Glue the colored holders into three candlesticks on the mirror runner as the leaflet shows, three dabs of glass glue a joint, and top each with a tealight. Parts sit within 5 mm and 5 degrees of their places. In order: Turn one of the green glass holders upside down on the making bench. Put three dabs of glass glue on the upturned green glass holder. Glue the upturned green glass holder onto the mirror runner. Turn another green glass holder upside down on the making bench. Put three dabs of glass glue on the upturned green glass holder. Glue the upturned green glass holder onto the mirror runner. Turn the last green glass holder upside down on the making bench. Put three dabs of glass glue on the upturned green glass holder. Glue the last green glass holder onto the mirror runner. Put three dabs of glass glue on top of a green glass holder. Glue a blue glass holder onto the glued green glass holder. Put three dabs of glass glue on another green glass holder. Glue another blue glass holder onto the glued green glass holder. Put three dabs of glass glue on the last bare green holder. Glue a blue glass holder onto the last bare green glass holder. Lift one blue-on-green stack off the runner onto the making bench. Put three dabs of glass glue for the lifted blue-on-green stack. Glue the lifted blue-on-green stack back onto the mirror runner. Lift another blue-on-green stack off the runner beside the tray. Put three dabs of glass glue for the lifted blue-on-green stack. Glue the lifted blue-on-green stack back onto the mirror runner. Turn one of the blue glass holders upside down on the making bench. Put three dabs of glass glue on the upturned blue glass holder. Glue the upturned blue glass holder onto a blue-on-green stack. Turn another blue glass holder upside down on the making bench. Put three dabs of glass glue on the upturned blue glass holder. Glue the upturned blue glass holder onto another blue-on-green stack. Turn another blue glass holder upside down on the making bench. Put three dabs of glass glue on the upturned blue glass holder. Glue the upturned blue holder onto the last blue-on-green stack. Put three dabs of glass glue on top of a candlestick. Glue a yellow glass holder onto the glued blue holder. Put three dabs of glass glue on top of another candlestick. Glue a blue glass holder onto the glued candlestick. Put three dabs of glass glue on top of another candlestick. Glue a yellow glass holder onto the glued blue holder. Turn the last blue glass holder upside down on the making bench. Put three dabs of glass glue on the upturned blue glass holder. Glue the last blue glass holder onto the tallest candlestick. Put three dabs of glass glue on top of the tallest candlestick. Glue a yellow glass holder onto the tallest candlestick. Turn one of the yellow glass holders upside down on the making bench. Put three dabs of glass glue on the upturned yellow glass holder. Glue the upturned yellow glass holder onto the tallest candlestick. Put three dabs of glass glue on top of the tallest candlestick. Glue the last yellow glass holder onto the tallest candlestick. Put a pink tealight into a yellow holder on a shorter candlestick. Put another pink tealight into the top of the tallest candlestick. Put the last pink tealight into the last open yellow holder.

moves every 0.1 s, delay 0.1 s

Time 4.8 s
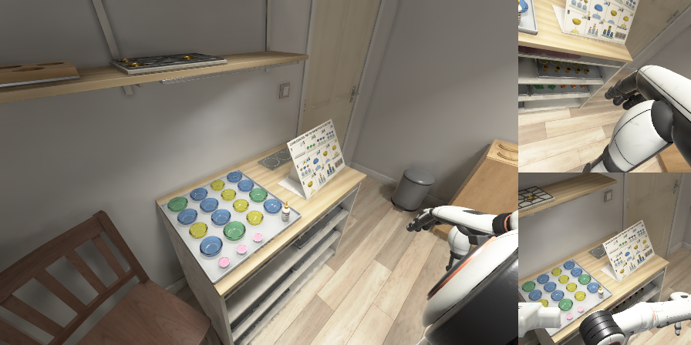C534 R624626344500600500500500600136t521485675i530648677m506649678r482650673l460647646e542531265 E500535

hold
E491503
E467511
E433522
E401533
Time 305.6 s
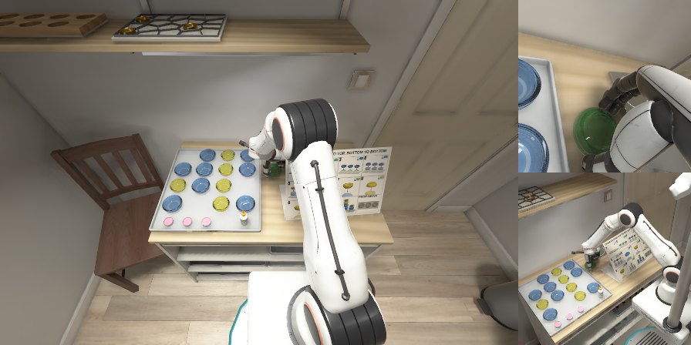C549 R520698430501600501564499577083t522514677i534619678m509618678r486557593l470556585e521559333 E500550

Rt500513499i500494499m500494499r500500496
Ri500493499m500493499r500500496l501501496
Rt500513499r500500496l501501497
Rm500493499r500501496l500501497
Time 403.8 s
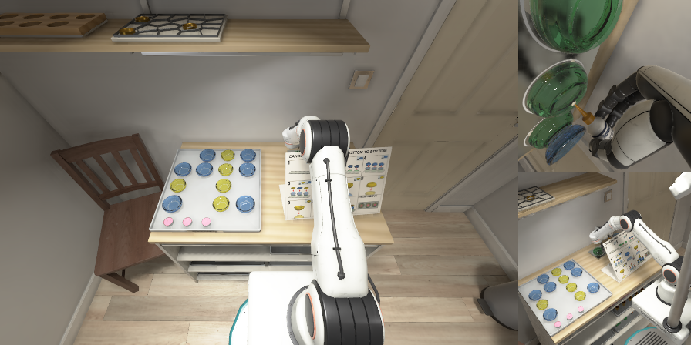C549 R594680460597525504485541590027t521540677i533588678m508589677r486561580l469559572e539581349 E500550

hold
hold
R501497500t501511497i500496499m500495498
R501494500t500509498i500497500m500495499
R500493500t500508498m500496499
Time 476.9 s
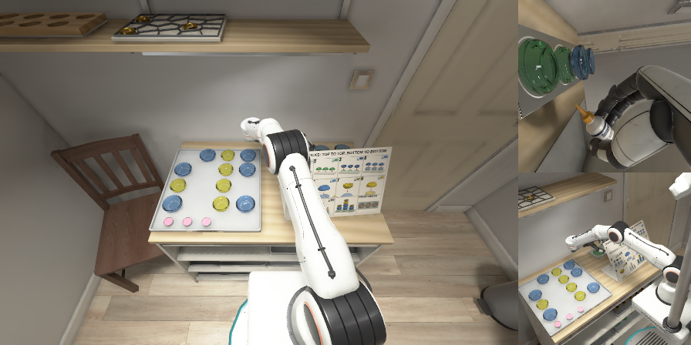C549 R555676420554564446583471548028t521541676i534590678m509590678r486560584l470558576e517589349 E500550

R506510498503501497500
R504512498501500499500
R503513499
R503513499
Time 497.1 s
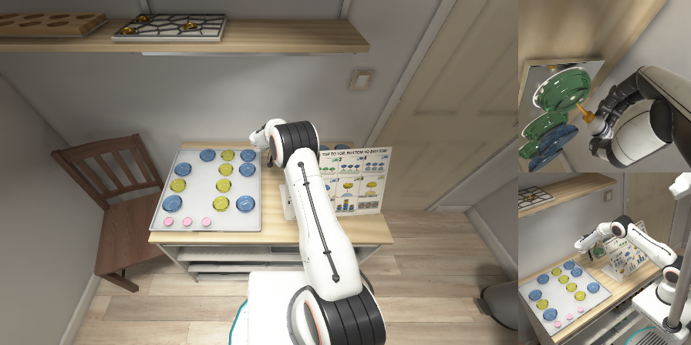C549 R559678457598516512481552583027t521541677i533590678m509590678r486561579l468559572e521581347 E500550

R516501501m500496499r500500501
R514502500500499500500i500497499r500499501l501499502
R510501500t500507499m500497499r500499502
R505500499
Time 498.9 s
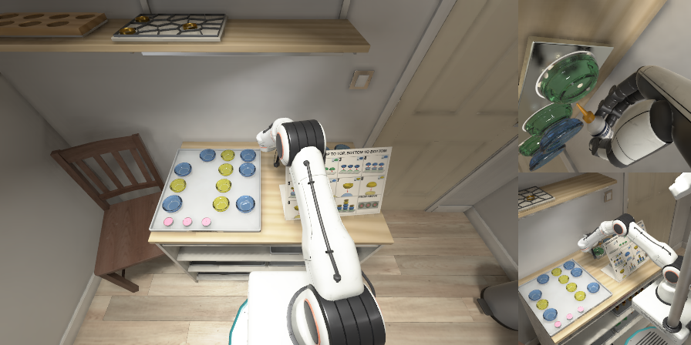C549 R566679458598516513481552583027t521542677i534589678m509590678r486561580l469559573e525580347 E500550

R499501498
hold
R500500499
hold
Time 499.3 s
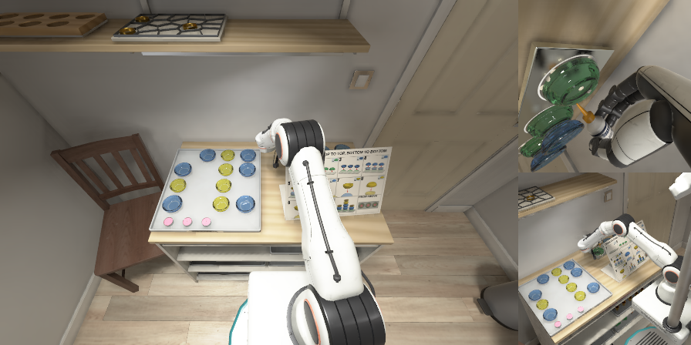C549 R565680458598516513481552583027t521542677i534589678m509590678r486561580l469559573e524580347 E500550

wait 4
R500500497
R500501496
hold
hold
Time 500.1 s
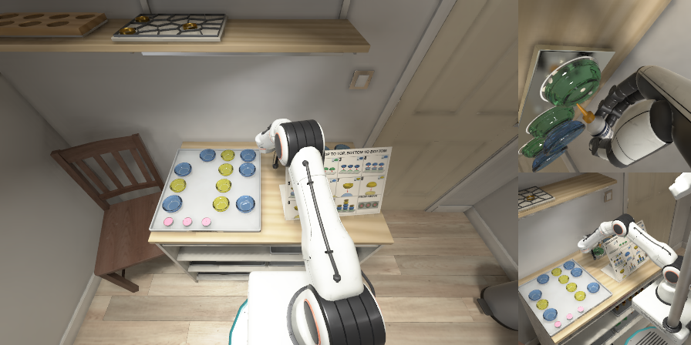C549 R565680457598516513481552583027t521542677i534589678m509590678r486561580l469559573e524580347 E500550

hold
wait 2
R500496498t501511497i499495499m499494498r499500499l501500499
R500492498t501510498i499496499m499495498
R500485498t501509498
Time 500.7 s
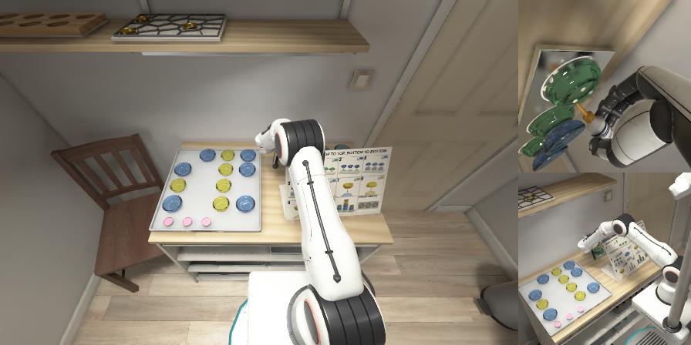C549 R565680456598516513481552583027t521542677i533590678m509590678r486561580l469559572e524580347 E500550

R500480498499500500500t501508498i500496499
R497480496497501500500t501507498m500496498l500500501
R493483494495501500500m500496499r500500501
R487489490491501500500i499497499l501499502
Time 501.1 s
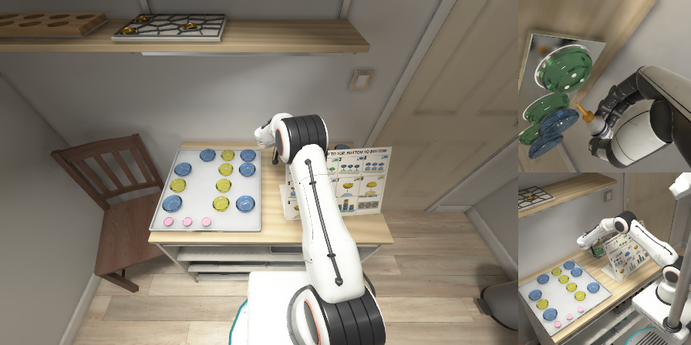C549 R564672455598516512481555581027t522541677i534590678m509590678r485561580l468559572e524575345 E500550

R482495487487500500500t500507499m500497499r500499502
R476500484484499500500
R473502482483499501500i500497499l501500501
R470503480483498501500r500500501
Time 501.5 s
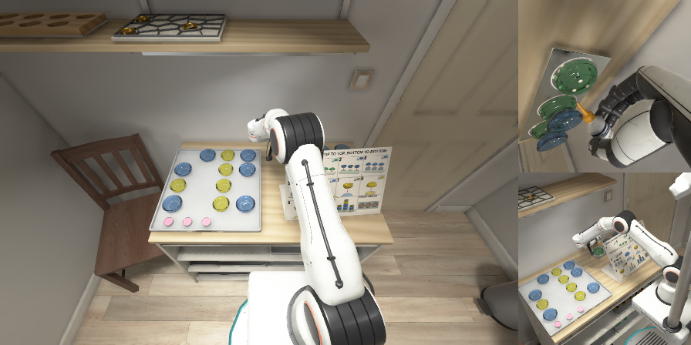C549 R555671450598518510480571568028t522541677i533590678m509590678r485560582l469558574e521573342 E500550

R469503480483496501500
R467503479484495502500
R466502477484494502500
R467503475484493501500
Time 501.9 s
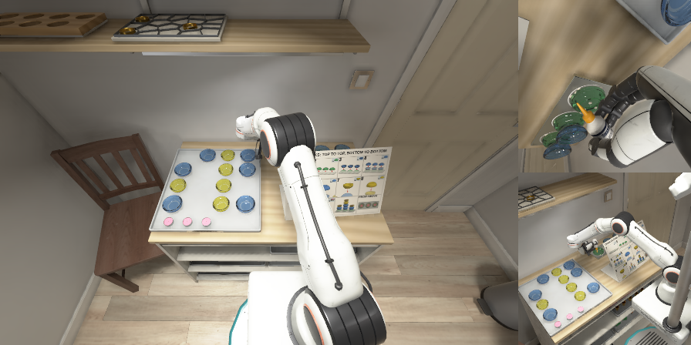C549 R540673441597522513474585547028t522541677i534590678m509590678r486560583l469558575e516571340 E500550

R469503474485493501500
R470502473485492500500
R471499472485491499500
R473499470486490498500t500506498l501499501
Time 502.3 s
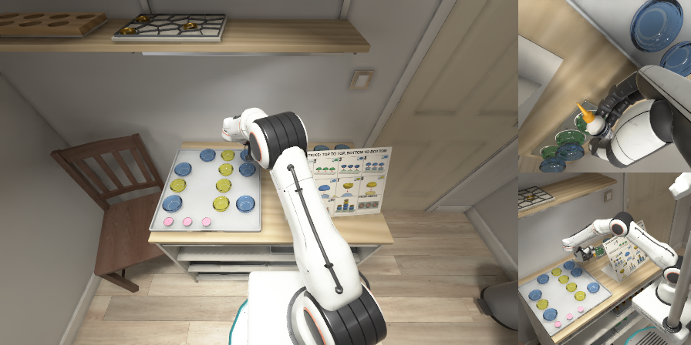C549 R526674431595526520470593523028t522541677i534590678m509590678r486560583l469558575e511569336 E500550

R475499467487489496500
R479499466488489495500
R482498466489489494500
R484497465490489493500
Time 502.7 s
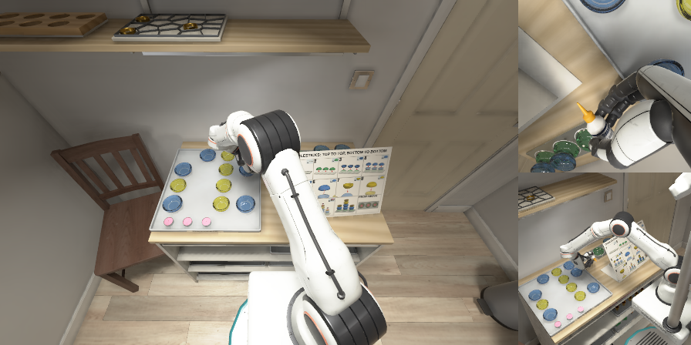C549 R515674418591525532474597499028t522541677i534590678m509590678r486560583l470557575e506564331 E500550

R487496466490489493500
R490495467491488492500
R492494468491488491500
R493495469492488491500
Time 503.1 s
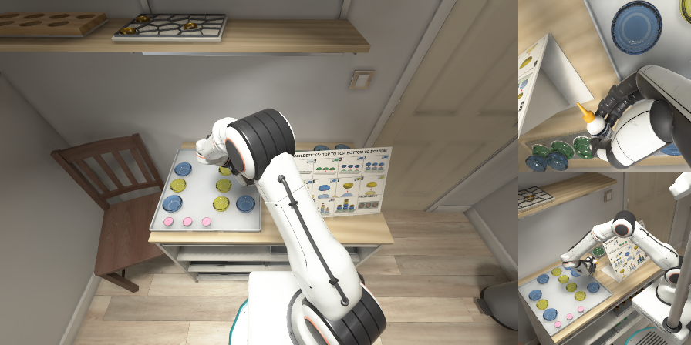C549 R509672405586520546487597482028t522541677i534590678m509590678r486560583l470557575e501559323 E500550

R494495471493487491500
R496496472493488490500
R496495474493488490500
R496495476493488490500
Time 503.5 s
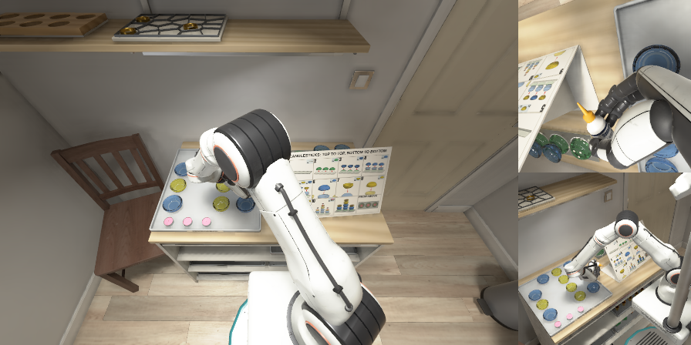C549 R506670393578514561506595470028t522541677i534590678m509590678r486560583l470557575e498554316 E500550

R497494478493488490500
R497495479493488490500
R497496480493488490500
R497497481494488490500
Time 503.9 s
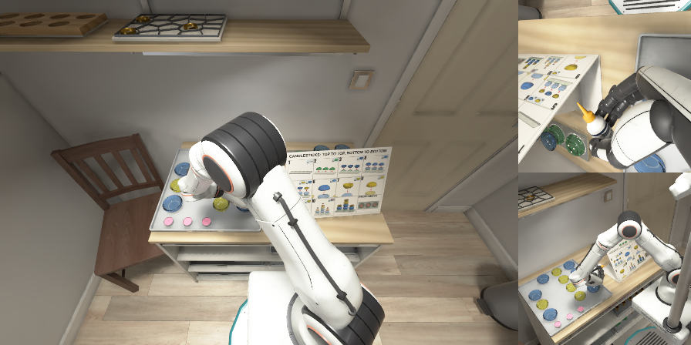C549 R503668385566511574526589463028t522541677i534590678m509590678r486560583l470557575e496552310 E500550

R497499482494489490500
R496499483493489489500
R495499485492489489500
R495499485492489490500
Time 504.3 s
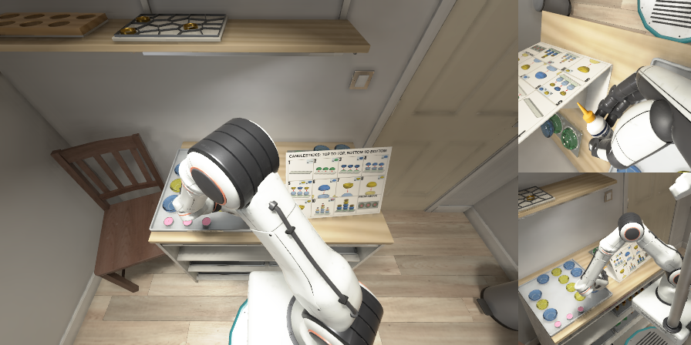C549 R501667378553510584547579461028t522541677i534590678m509590678r486560583l470557575e493551305 E500550

R495500486493489490500
R494501486492489489500
R494502487492490489500
R494503487492490489500
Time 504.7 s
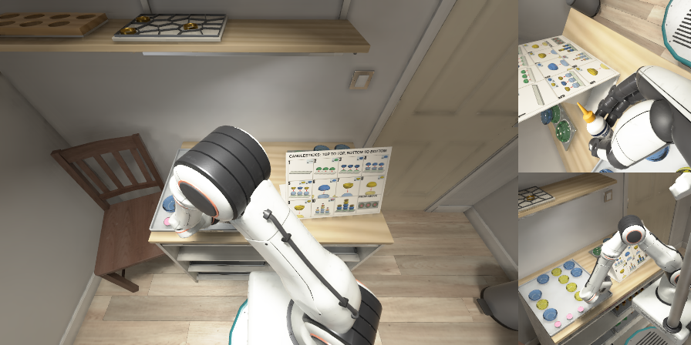C549 R497668372539514591565565462028t522541677i534590678m509590678r486560583l470557575e490551301 E500550

R493504488491490489500
R493504488491491489500
R494504488491491489500
R493504487491491488500
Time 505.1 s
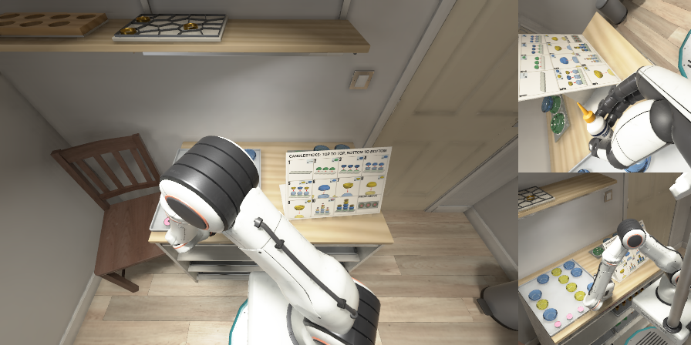C549 R493670367528521594581548465028t522541677i534590678m509590678r486560583l470557575e486552297 E500550

R493505487491492488500
R493506488491492488500
R493507488491492488500
R493507487491492488500
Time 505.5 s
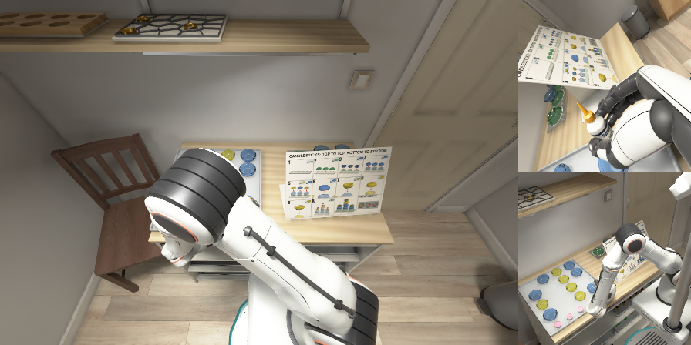C549 R489674361520530593592527471028t522541677i534590678m509590678r486560583l470557575e482554294 E500550

R494507487491493488500
R495509489491494489500
R495510491492494490500
R496512493494496493500
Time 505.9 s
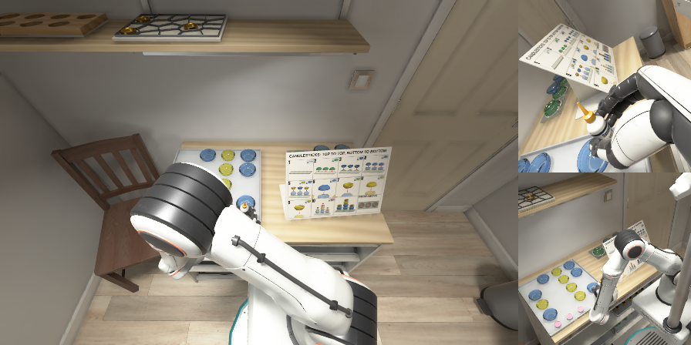C549 R486678356517540590598506479028t522541677i534590678m509590678r486560583l470557575e477558291 E500550

R498514495497497496500
R500516498499498498500
R500516500
R500515501
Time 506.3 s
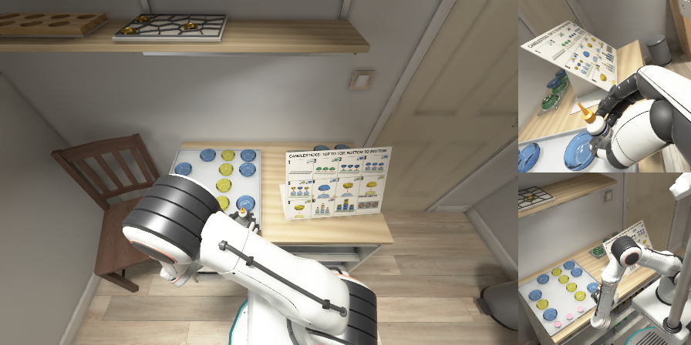C549 R485685354516542589599499483028t522541677i534590678m509590678r486560583l470557575e472563291 E500550

R501513500
R502509500
R501505500
hold
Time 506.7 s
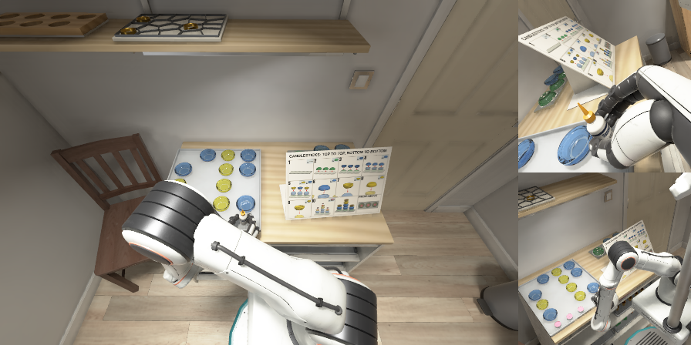C549 R485690355516542589598500483028t522541677i534590678m509590678r486560583l470557575e469568292 E500550

hold
R501499500499500500500
hold
hold
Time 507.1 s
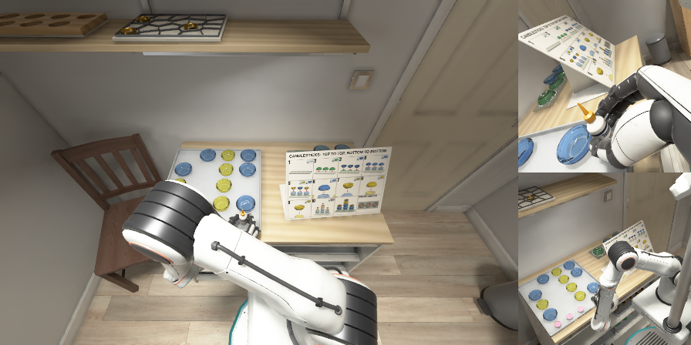C549 R485690355516543589599499483028t522541677i534590678m509590678r486560583l470557575e469568292 E500550

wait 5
R501500501
R501501501
R501502501
R501502500
R502502500
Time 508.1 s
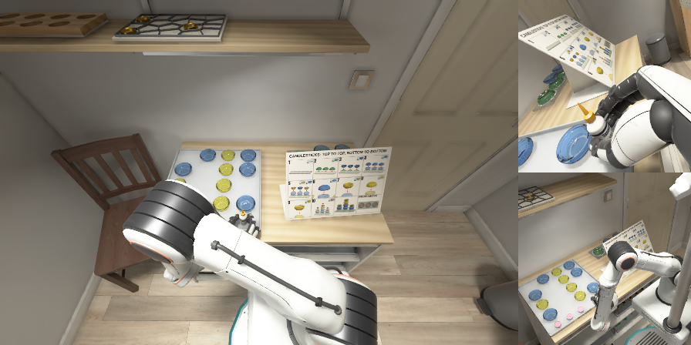C549 R485691355516543589599499483028t522541677i534590678m509590678r486560583l470557575e469569292 E500550

hold
R501501501501500500500
R501502501
R501502501
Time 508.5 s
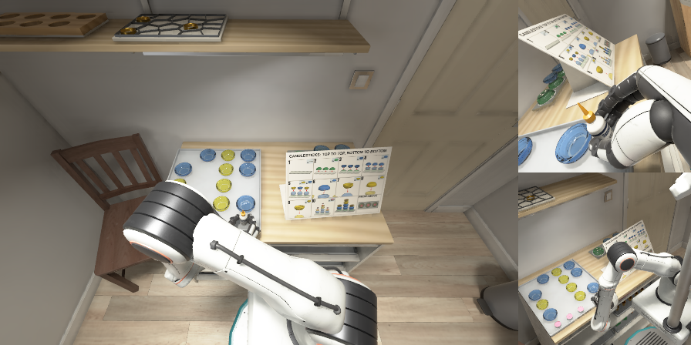C549 R485692355516542589598499483028t522541677i534590678m509590678r486560583l470557575e468570293 E500550

R501499500
hold
hold
hold
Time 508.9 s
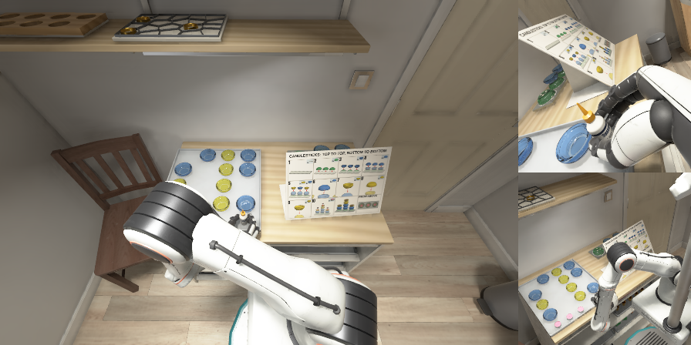C549 R485692355516542589599499483028t522541677i534590678m509590678r486560583l470557575e468570293 E500550

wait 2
Rt499503499i500498499m500498499
Rt500501500i500499500m500499500
Rt500499500i500501500m500501500
Rt500499500i500502500m500502500
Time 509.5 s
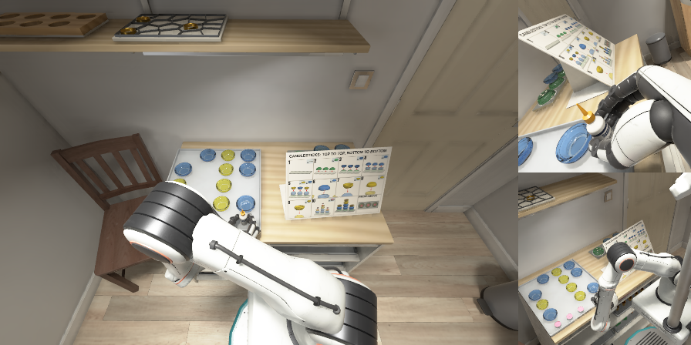C549 R485692355516542589598499483029t522540677i534590678m509591678r486560583l470557575e468570293 E500550

Rt500498500i500503500m500503500
Rt500498500i500503500m500503500
Rt500493500i500508500m500508500r500499503l500499502
Rt500489500i500513500m500512500r500500504l500499505
